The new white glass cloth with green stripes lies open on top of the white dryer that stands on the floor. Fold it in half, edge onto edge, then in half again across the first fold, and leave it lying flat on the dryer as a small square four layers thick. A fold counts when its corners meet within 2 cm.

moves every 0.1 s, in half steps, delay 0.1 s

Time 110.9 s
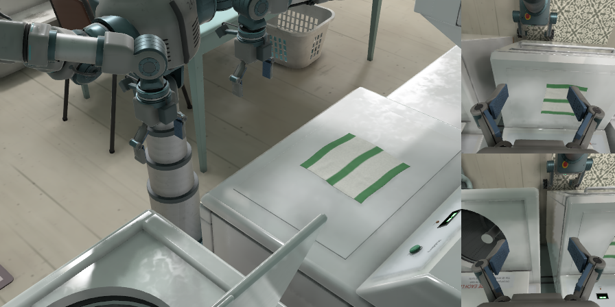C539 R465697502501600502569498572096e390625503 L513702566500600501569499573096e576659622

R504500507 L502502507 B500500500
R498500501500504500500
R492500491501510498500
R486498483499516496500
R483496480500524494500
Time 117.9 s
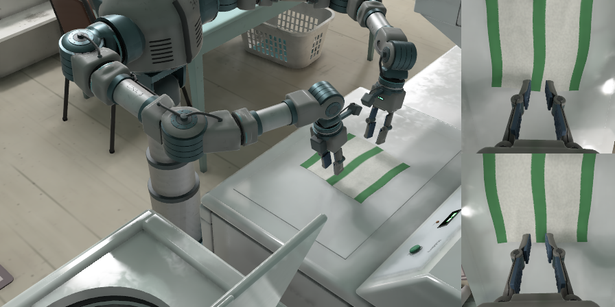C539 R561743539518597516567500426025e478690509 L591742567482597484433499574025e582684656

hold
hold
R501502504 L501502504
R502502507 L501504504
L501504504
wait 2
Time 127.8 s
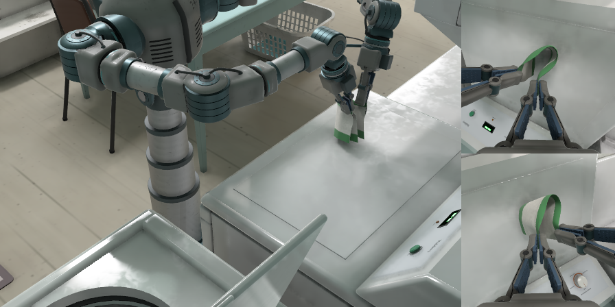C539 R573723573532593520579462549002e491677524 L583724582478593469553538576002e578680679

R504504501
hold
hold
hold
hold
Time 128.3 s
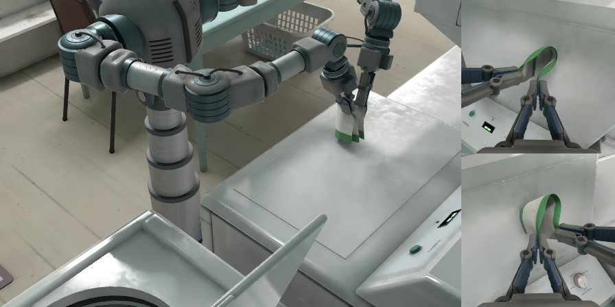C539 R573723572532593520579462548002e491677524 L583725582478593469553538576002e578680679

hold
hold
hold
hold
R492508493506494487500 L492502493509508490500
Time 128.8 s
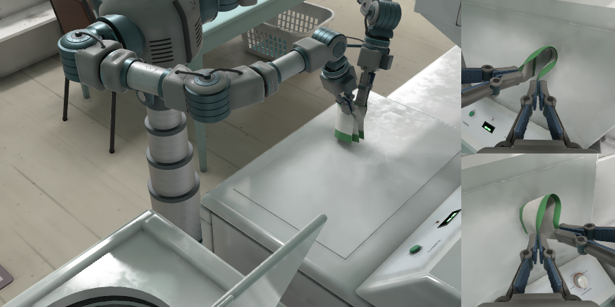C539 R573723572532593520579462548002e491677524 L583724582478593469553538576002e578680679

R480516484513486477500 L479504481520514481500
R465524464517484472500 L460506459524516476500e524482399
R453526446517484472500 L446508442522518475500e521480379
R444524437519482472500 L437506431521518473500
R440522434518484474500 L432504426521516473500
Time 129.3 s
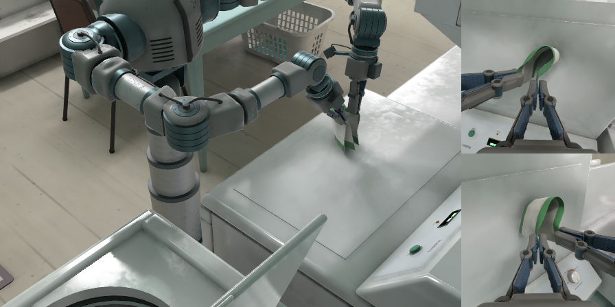C539 R566728565547582533564443551002e477686507 L576726573491599486566516573002e582677664

R442522435520490477500 L431504423520510475500
R444528435521496477500 L433510424520504477500
R451538440519498479500 L439520425521500477500
R456544445515498484500 L442530428521500479500
R459552450511500493500 L447538434513500483500
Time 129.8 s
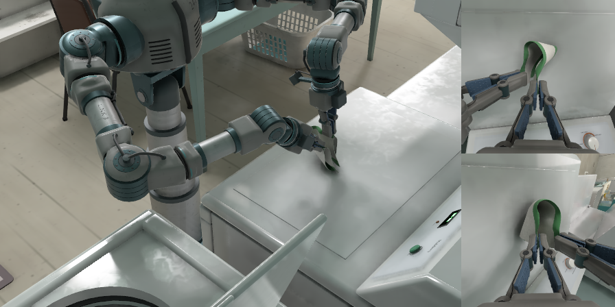C539 R550734546561562550545421543002e448702491 L558728552514599507572485568002e579674627

R463552456505500497500 L451544441507500492500
R470546468 L461544455
R479536479 L473538471
R489526488 L486526485498500499500
R493516496498500501510 L493516494
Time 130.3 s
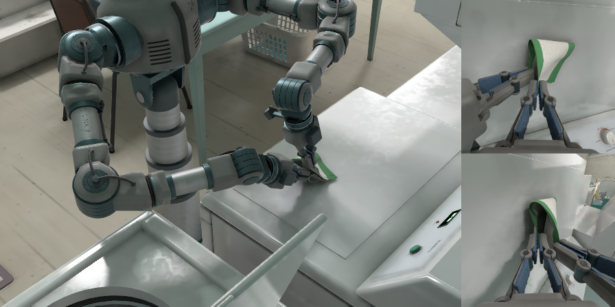C539 R541746534563556553541418539002e433709490 L545738536522596514570474566002e569677605

R496504501498500501508 L498510499
R497498503500500500508
R494496498
R488494492
R473488479 L499504502503500497500
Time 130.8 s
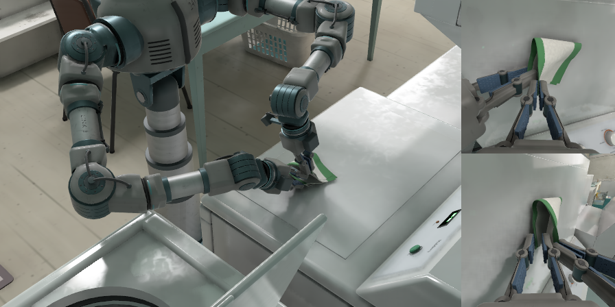C539 R539748532563557553541418539014e431710489 L544740535522596514570474566002e568679603

R458484465499500502506 L498506501509500490500
R440480449 L492512498515500484500
R427478437500498500504 L487518494519500479500e427486416
R422480433 L486522492521500477500e416484410
R424480432 L488520492521500477500e409488412
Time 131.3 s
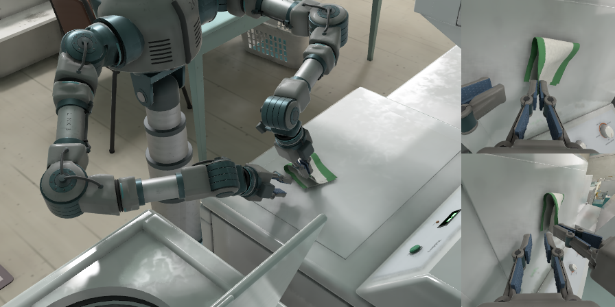C539 R526743519563557552542418539024e416705487 L543743533532591524567460563002e561677595

R427484436 L489524495521502477500e405496419
R436482443 L493520494519502479500e405504428
R449486455 L494518498515500484500e412514438
R465488471 L496512501510500486500e426522453
R483494487 L499506504505500491500
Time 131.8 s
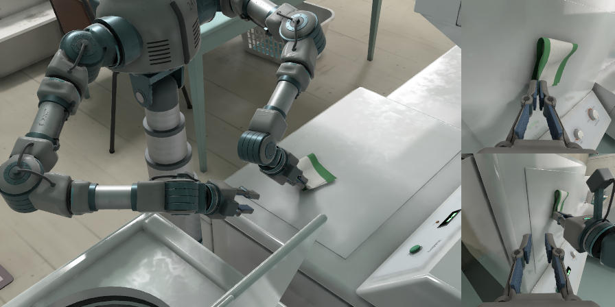C539 R507738502563557552541418540024e398699487 L540748530549577540556436553002e545675581

L502506507
hold
hold
hold
R501502504
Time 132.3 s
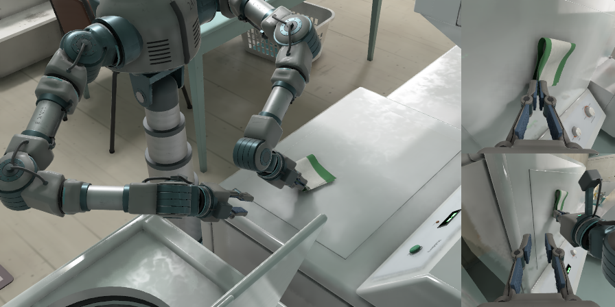C539 R505737500563557552541418540024e396699487 L540749530552574542554433551002e543676579

L501500504500500500510
L501496504
L497490503500500500515
L492488500
L489480495497500503507
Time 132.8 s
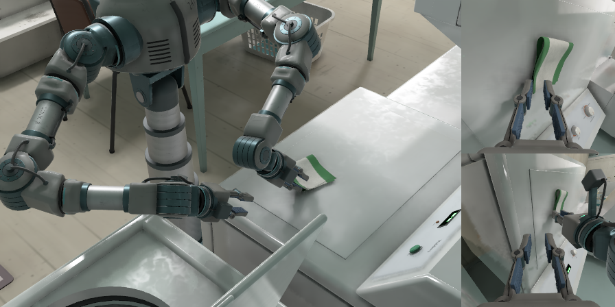C539 R505737500563557552541418540024e396699487 L539747530552574542554433551020e543675579

L488470492491500510500
L493458496485500516508
L503448505481500521500
L514442517478500525509
L526440526476500526500
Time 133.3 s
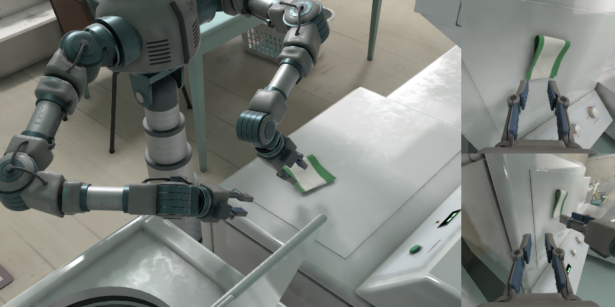C539 R505737499563557553541418539024e396699487 L537736528541585532562448559036e549668584

L534446533476500526507
L539454539476500524500
L537468538481500521500
L531480530484500518500
L518492518490500512500
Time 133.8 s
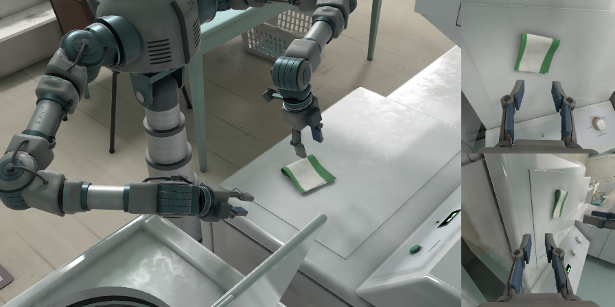C539 R505737500563557552541418540024e396699487 L546723536521597512571476566048e568661606

L508498509
L501500504500500500503
hold
hold
hold
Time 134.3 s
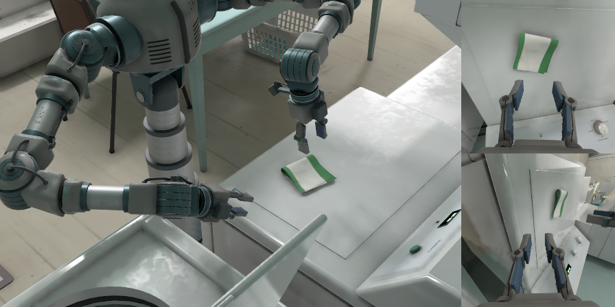C539 R505737499563557552541418540024e396699487 L547722538518598509572481567051e571661611

hold
hold
hold
L503502505
hold
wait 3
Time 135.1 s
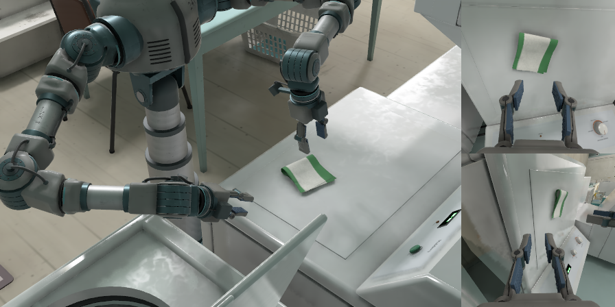C539 R505737500563557552541418540024e396699487 L548723538518598509572481567051e571661611

hold
hold
hold
hold
hold
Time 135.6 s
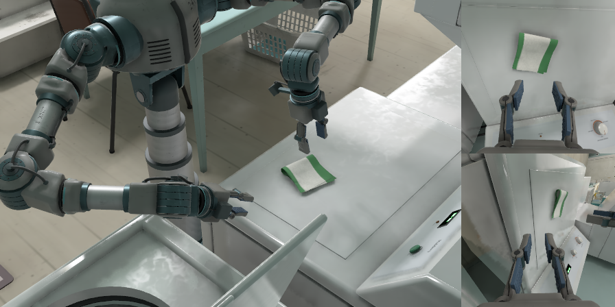C539 R505737500563557552541418540024e396699487 L548723538518598509572481567051e571661611

done
